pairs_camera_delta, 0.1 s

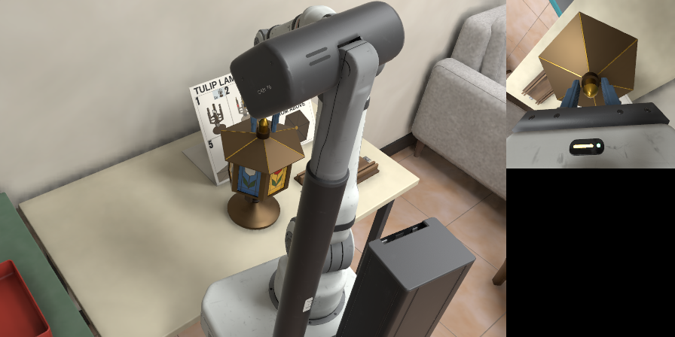R 26 -104 1285, -8 74 67, -99 -1 -11, 39. Base. Camera 1826, 8 -74 -67

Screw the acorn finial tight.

position x=+0 y=+0 z=+0 rotation rx=+0.0 ry=+0.0 rz=+0.0 grip=+1 | base forward=+0 left=+0 turn_left=+0.0
